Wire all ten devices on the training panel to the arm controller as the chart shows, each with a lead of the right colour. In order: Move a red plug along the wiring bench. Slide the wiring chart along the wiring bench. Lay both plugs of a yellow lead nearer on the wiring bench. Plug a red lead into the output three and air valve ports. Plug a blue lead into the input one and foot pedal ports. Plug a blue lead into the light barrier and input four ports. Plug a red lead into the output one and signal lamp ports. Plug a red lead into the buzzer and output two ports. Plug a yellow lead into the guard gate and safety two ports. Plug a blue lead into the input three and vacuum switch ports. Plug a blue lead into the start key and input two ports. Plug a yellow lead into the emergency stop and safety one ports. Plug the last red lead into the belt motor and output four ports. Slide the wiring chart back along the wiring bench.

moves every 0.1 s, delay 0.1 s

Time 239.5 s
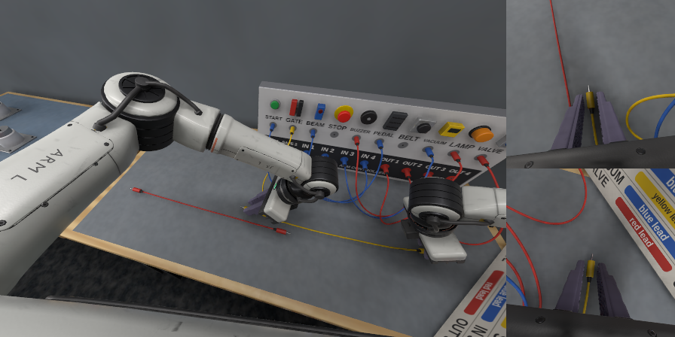C549 R612620286554584494489500401021e630529252 L497620317450584521539500592021e462532307 E506550

hold
R500501500
R500501500500500500479 L500501500499500500479
hold
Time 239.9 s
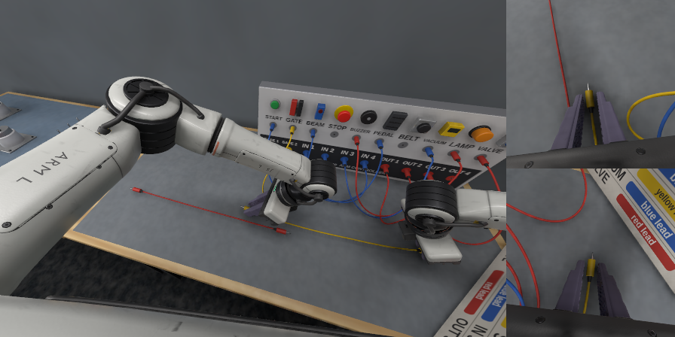C549 R612621287554584494489500401021e630530253 L497621317450584522539500592021e462534307 E506550

hold
hold
hold
L499501499
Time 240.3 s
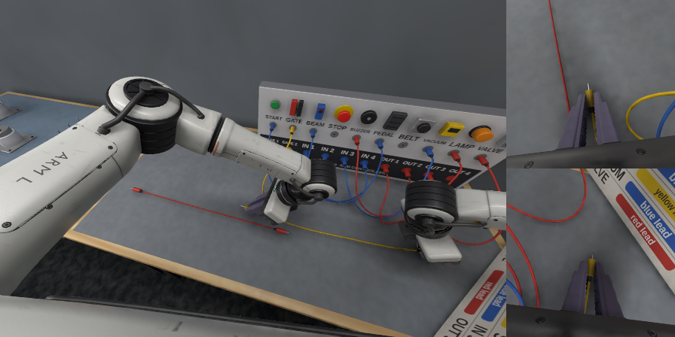C549 R612621286555584494489500401011e630530253 L497621317450584521539500592012e462534307 E506550

hold
hold
R498487502500497501500 L501486499501503499500
R496472503500494501500 L504470499502506499500
R495459502500493500500 L507456500503508498500
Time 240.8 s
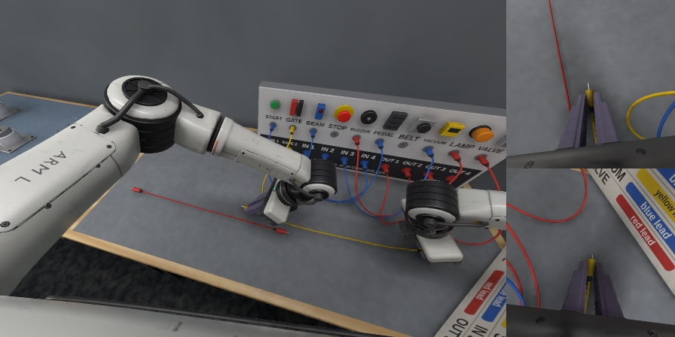C549 R612619287554584495491500400011e630530251 L497619317451584523541499591011e461532307 E506549

R494454503500492499500 L508451500503509498500
R492452504499491499500 L507448502504510498500e497454494
R491452506499490499500 L505449504504512498500e493452492
R487455512500487500500 L501455509504514497500
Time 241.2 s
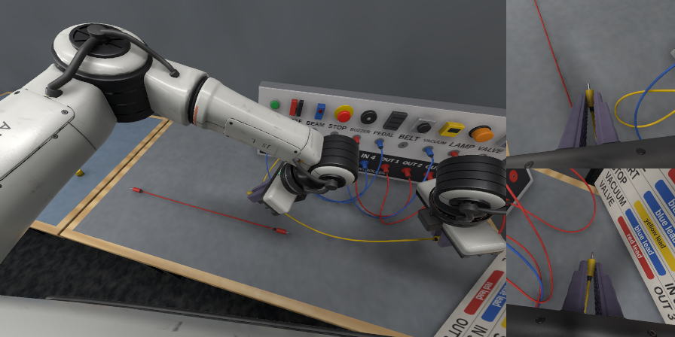C549 R609600288554584502503500400011e632524246 L500599317458584534553493585011e459517306 E506550

R482461517500485500500 L495463516505515496500
R478470522499484499500 L489475524505516496500
R475479526500483499500 L485486528505516496500
R474486528500483500500 L483493529504516495500
